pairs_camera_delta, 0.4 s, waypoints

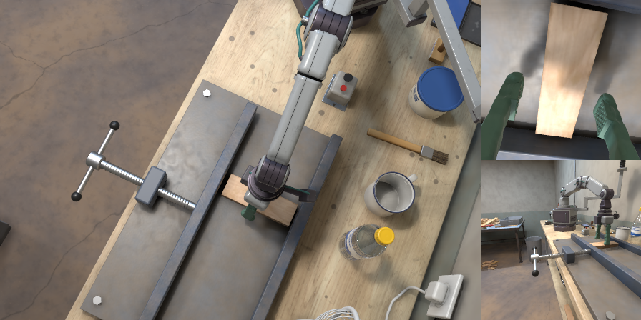R 40 74 1007, -6 26 96, -50 83 -25, 78. Camera 1949, 6 -26 -96

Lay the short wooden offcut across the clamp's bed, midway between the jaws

position x=+10 y=-24 z=-7 rotation rx=-3.9 ry=+10.3 rz=+36.0
